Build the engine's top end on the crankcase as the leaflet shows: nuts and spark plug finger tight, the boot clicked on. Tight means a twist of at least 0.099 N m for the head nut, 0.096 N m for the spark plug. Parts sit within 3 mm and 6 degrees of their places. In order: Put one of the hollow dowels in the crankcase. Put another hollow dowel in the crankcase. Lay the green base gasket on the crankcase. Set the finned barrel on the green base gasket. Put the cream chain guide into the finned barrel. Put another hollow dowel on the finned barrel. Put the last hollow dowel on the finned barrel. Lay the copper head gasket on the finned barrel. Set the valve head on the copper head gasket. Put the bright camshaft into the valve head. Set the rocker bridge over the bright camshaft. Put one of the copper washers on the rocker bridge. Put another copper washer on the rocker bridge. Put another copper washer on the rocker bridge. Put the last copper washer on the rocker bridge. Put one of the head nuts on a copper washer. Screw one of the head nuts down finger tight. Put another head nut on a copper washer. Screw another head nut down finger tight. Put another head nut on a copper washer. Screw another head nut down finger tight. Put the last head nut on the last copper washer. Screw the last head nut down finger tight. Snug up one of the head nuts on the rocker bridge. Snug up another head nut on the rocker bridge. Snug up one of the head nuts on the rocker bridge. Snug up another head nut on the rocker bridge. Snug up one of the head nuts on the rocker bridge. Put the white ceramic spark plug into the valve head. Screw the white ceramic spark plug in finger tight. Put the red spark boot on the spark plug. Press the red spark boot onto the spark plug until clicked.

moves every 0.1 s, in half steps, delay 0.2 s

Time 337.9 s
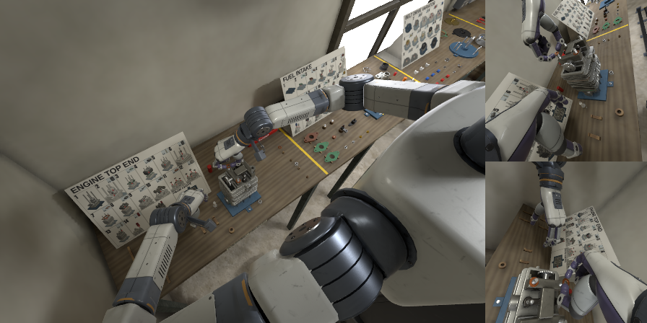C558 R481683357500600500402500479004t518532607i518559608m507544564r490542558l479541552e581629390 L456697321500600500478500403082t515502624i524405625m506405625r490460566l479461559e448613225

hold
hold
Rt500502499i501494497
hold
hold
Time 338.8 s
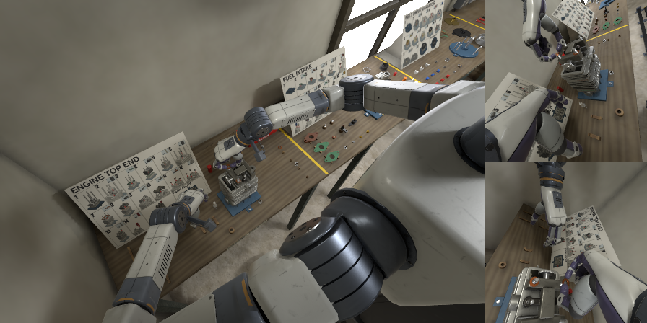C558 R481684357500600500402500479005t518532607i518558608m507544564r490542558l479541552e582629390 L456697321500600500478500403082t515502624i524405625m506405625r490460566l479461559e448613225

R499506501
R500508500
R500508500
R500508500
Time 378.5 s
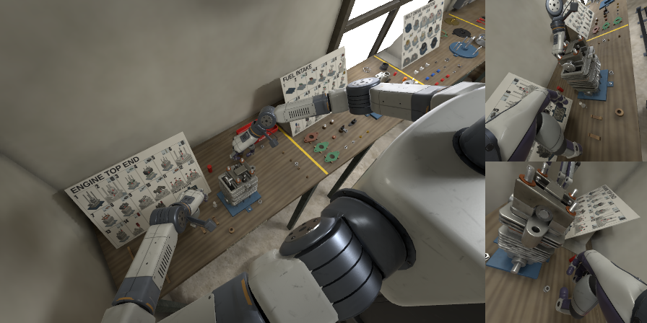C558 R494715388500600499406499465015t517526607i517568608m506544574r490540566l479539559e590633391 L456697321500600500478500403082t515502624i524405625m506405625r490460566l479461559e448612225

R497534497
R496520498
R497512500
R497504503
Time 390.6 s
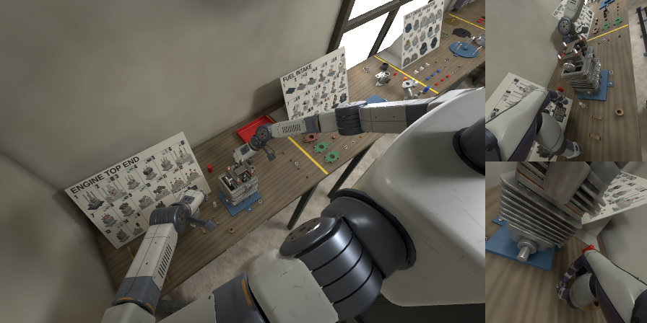C558 R494736387500600500406500466003t516531624i516554625m506545562r490543556l478542551e581644378 L456697321500600500478500403082t515502624i524405625m506405625r490460566l479461559e448612225

R500482500
R500482503
R500484503
R499488501
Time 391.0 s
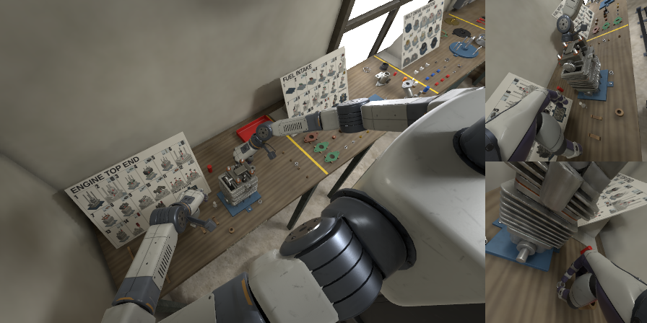C558 R494733388499600500406500466003t516531624i516554625m506545562r490543556l478542551e583643380 L456697321500600500478500403082t515502624i524405625m506405625r490460566l479461559e448612225

hold
hold
hold
R500488500499498499500e501488513
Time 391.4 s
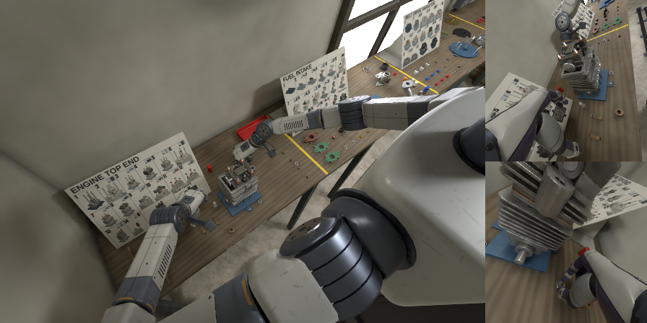C558 R494731388500600500406500466003t516531624i516554625m506545562r490543556l478542551e584642381 L456697321500600500478500403082t515502624i524405625m506405625r490460566l479461559e448612225

R500474500e505482520
R501458501500494500500e514476529
R503450500500492500500
R503434503500490500500
R503424503500490500500
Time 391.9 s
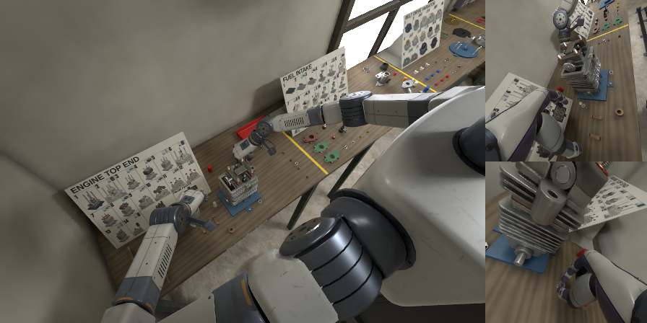C558 R494727388500600500406500465003t516531624i516554625m506545562r490543556l478542551e585639384 L456697321500600500478500403082t515502624i524405625m506405625r490460566l479461559e448612225

R504410504500484500500
R504406502500480500500e516452537
R501404501500474500500e506452533
R499406499499468499500t501511497i502488495e498454527
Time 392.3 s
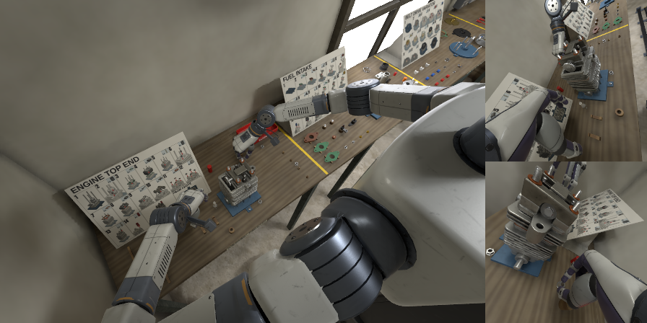C558 R495713388500600500409500458003t516531624i516554625m506545562r490543556l478542551e590633391 L456697321500600500478500403082t515502624i524405625m506405625r490460566l479461559e448612225

R499410496499464499500e491462520
R500416494499462499500e488464517
R502422493499462499500e484466512
R499426490499462499500e480468508
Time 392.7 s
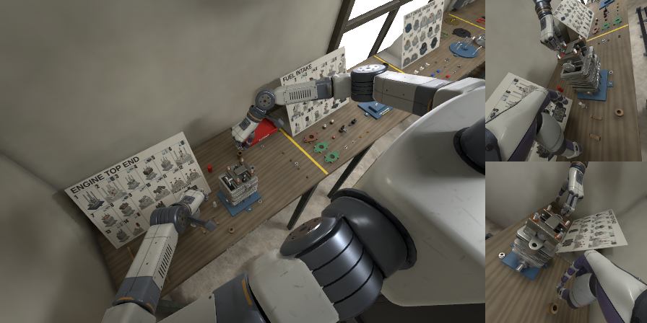C558 R495695388500600500419500441003t516531624i516554624m506545562r490543556l478542551e590624397 L456697321500600500478500403082t515502624i524405625m506405625r490460566l479461559e448612225

R499436487497462500500e476472504
R496448484497462500500
R495462480497462500500
R495470477496464501500
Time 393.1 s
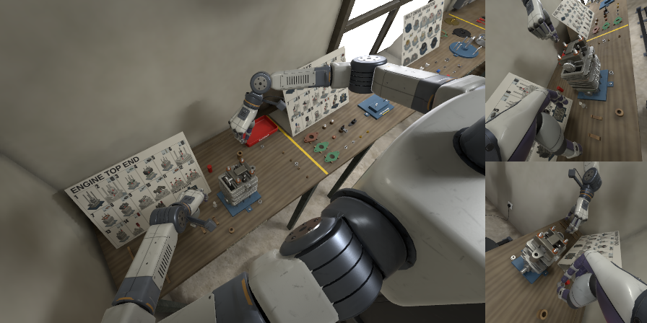C558 R495682387500600500434500425004t516531624i516554624m506545562r490543556l478542551e587618399 L456697321500600500478500403082t515502624i524405625m506405625r490460566l479461559e448612225

R496478476496464501500
R498484474496464501500
R498490472496462501500
R499496470494464500500
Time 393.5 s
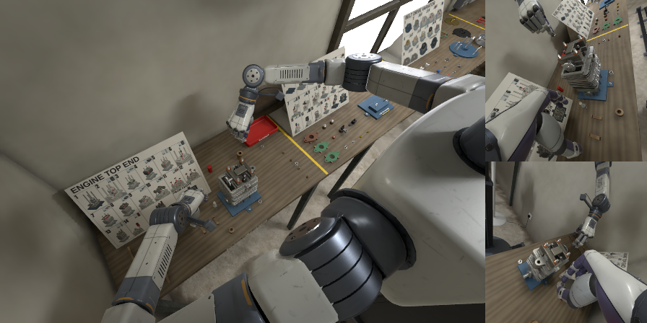C558 R494675382499600497457497410004t516531624i516554624m506545562r490543556l478542551e581616397 L456697321500600500478500403082t515502624i524405625m506405625r490460566l479461559e448612225

R499498467494462500500
R499500467494462500500
R498502469494464503500e462494481
R498502469494464503500
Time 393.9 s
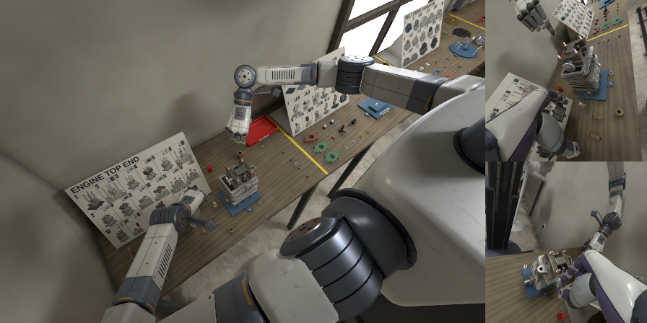C558 R494673377499600494480494402004t516531624i516554624m506545562r490543556l478542551e574616394 L456697321499600500478500403082t515502624i524405625m506405625r490460566l479461559e448612225

R498502472496466501500
R498502472496470498500
R496506476497474500500
R496510479497478500500
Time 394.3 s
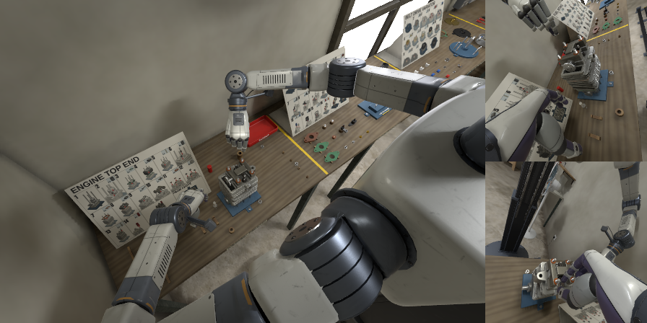C558 R494673371500600491502491400004t516531624i516554624m506545562r490543556l478542551e567615390 L456697321499600500478500403082t515502624i524405625m506405625r490460566l479461559e448612225

R498516483497482500500
R500518486500486500500
R500516492500492500500
R500510494500496500500
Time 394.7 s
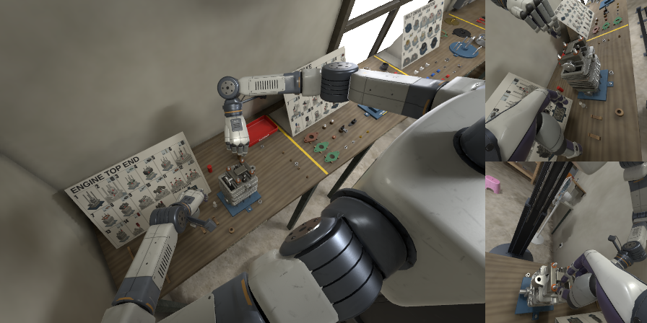C558 R493675366502599488520488403004t516531624i516554624m506545562r490543556l478542551e562615386 L456697321500600500478500403082t515502624i524405625m506405625r490460566l479461559e448612225

hold
R499502499
Ri502487494
hold
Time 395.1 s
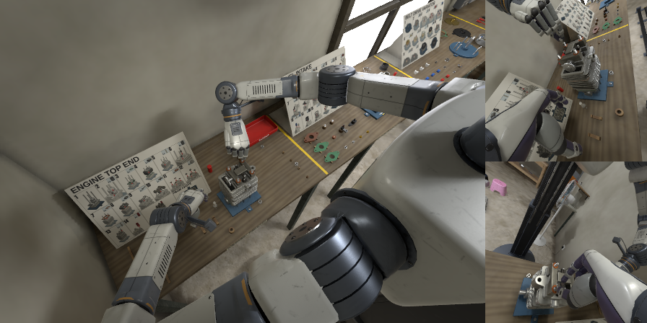C558 R493677365502599488523488404004t516531624i516554624m506545562r490543556l478542551e560616384 L456697321500600500478500403082t515502624i524405625m506405625r490460566l479461559e448612225

hold
R500500500501498501500
R497502500504498502500
R497504500
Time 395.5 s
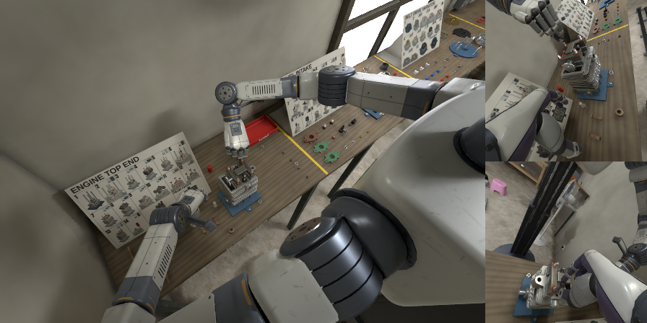C558 R493678365502599488523488403004t516530624i517553624m506545562r490543556l478542551e560616384 L456697321500600500478500403082t515502624i524405625m506405625r490460566l479461559e448612225

R497506500506500500500
R500506500
R501504499
R501504499
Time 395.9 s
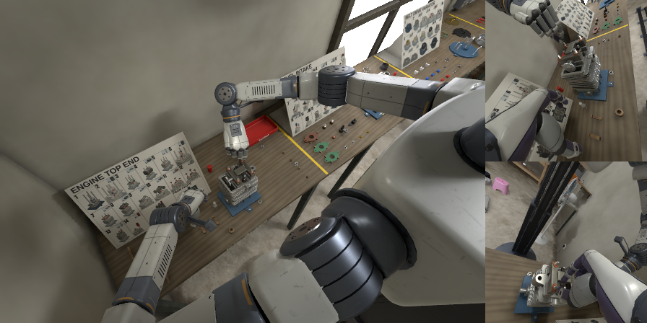C558 R493678365502600490524490403004t516530624i517553624m506545562r490543556l478542551e560616384 L456697321500600500478500403082t515502624i524405625m506405625r490460566l479461559e448612225

hold
hold
hold
hold
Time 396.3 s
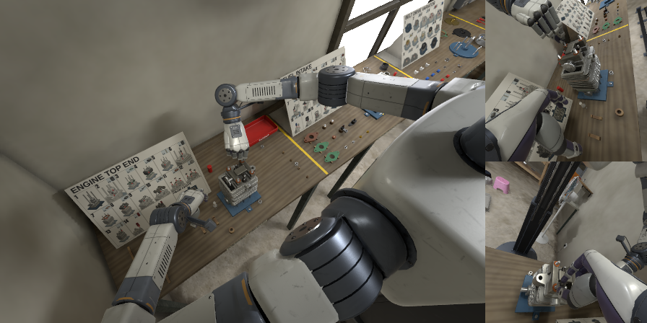C558 R493679365502600492524492403004t516530624i517553624m506545562r490543556l478542551e560616384 L456697321500600500478500403082t515502624i524405625m506405625r490460566l479461559e448612225

R500502500501500501500
R500502500504500502500
R501504499506500500500
R501502499506500500500
R501504499
R500504500
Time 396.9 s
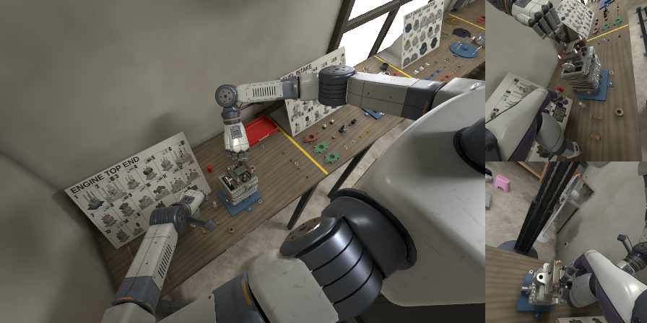C558 R493679365501600494524494403004t516530624i517553624m506545562r490543556l478542551e561616384 L456697321500600500478500403082t515502624i524405625m506405625r490460566l479461559e448612225

R501504499
R500504497
hold
hold
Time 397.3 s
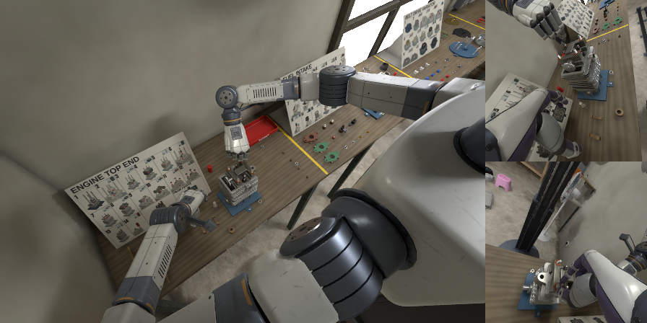C558 R493680365501600495524495403004t516530624i517553624m506545562r490543556l478542551e561617384 L456697321500600500478500403082t515502624i524405625m506405625r490460566l479461559e448612225

R500500500
Rt500511497i500496499
Rt500505499i500499500m500500501r500500501
Rt500504499i500501501m500500502l500500501
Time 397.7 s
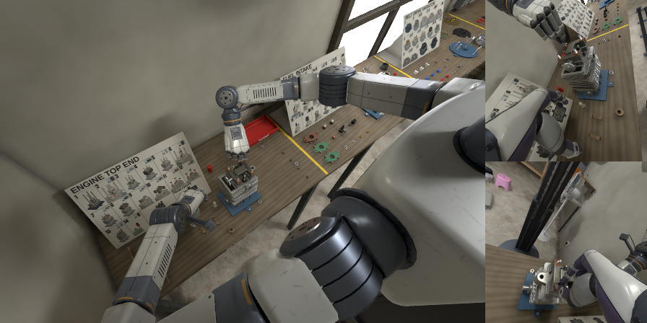C558 R493680364501600495524495403000t516536622i518547621m506545562r490543556l478542551e561617384 L456697321500600500478500403082t515502624i524405625m506405625r490460566l479461559e448612225

R500502503501502499500t500499500i499507502m500500504r500498504l500500503
R500502503503504500500t500493502i498515503m500499508r500498507l501498506
R501502504504506502500t500491502i498516502m500499509r500498508l501498506
R501502504504508502500t499489502
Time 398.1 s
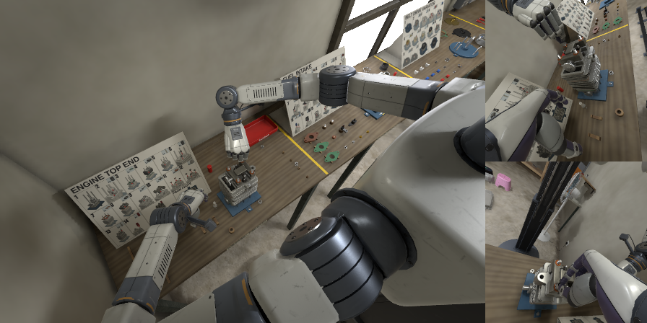C558 R493680365501600496524496403000t516537622i517550623m507545564r490542557l478542552e561617384 L456697321500600500478500403082t515502624i524405625m506405625r490460566l479461559e448612225

R500504506506510500500t499490501m500499503r500500502l500499503
R498504504t500497500m500500502r500500501
R500506503503504500500
R499508501t500502500
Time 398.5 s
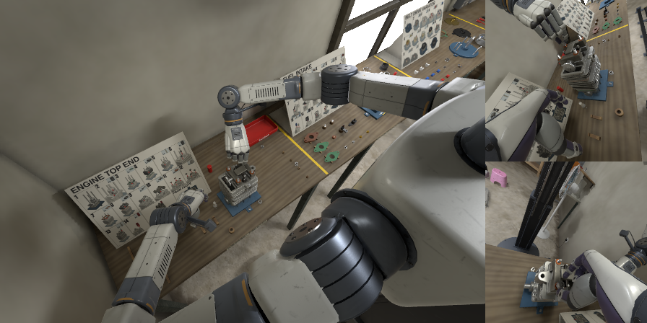C558 R493681365500600499519499402013t515527624i515565625m507544573r490540565l479539559e563617386 L456697321500600500478500403082t515502624i524405625m506405625r490460566l479461559e448612225

R500510500
R500508500
hold
hold
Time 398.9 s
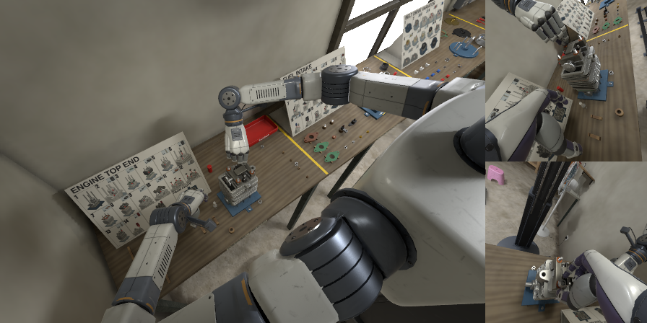C558 R493682366500600500517500402013t515527624i515566625m507544575r490540566l479539560e563617386 L456697321500600500478500403082t515502624i524405625m506405625r490460566l479461559e448612225

hold
Rt500505500i500497500
hold
Ri500496500
Rt500504500i500496500
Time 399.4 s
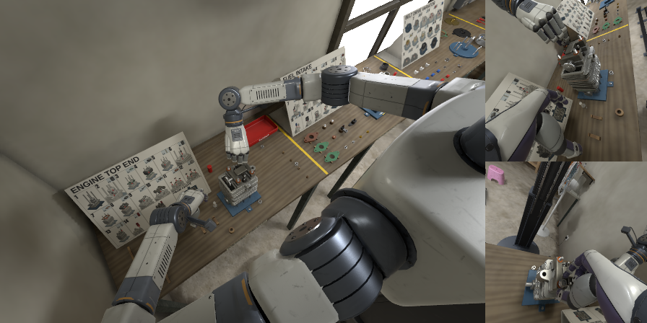C558 R493682366500600500517500402013t515527624i515566625m507544575r490540566l479539560e563618385 L456697321500600500478500403082t515502624i524405625m506405625r490460566l479461559e448612225

Rt500504500i500496500
Rt500504500i500496500
Rt500499500i501496500
Rt500501500i500499500
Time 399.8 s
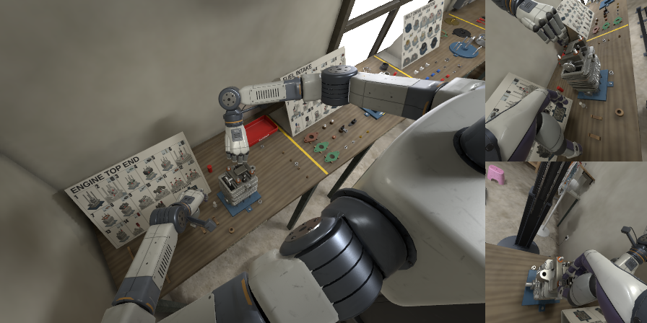C558 R493682366500600500517500402005t515533624i515561625m507544575r490540566l479539560e563618385 L456697321500600500478500403082t515502624i524405625m506405625r490460566l479461559e448612225

Rt501507498i501495498m500500499l500500499
Rt501513496i501490496m500500497r500500497l501500497
Rt501516495i502487496
Rt501514495i502488496m500500497r500500497l501501497
R500500500500506500500m500500497r500500497l501501497
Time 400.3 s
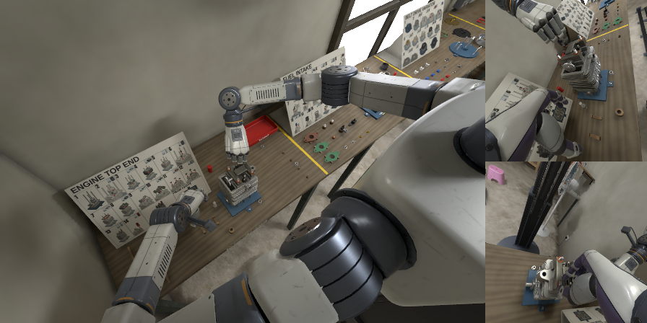C558 R493682366500600500517500402001t515535624i516558625m507544573r490540564l479539558e563618385 L456697321500600500478500403082t515502624i524405625m506405625r490460566l479461559e448612225

R500500500500516500500m500500497e514498512
R500500500500530500500m500500497r500500497l500500498e529500522
R500498500500544500500
R501498501500558500500t502514496m500500497r500501497l500500498
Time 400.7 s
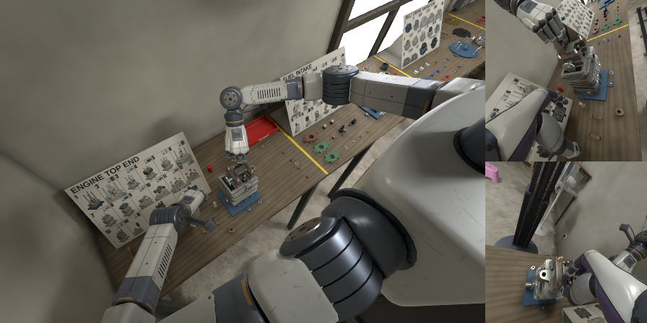C558 R493682366500600500511500401001t515535624i516558625m507544569r490540561l479540554e564618386 L456697321500600500478500403082t515502624i524405625m506405625r490460566l479461559e448612225

R501500501501572501500
R501500501500584503500m500500497r500501498l500501498
R500500500500588503500e578506536
R500500500499588501500i502487495m500500497r500501499l500501499e569496531
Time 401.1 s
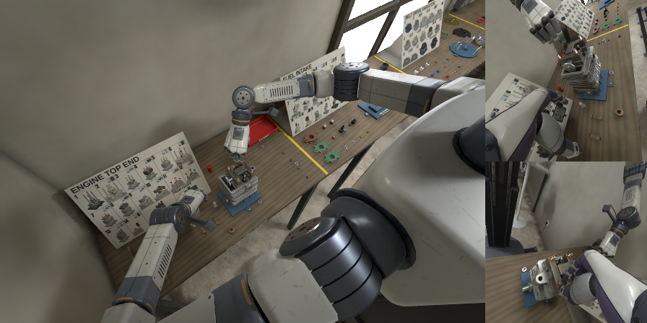C558 R493682366501600501478501402001t515536624i516558625m507544566r490541558l479540553e574619392 L456697321500600500478500403082t515502624i524405625m506405625r490460566l479461559e448612225

R499500501500588500500
R499500501500588500500
R500500500499584501500t502513495m500501499r500501499l500501500
R500500500499584501500
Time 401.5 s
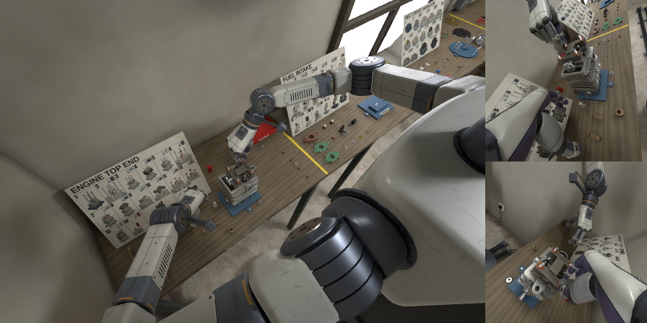C558 R493682366500600501423501436001t515536624i516558625m507544563r490542557l478541551e587619398 L456697321500600500478500403082t515502624i524405625m506405625r490460566l479461559e448612225

R500500500499586501500
R499500499500588500500
R497498500500590500500
R497498500500590500500
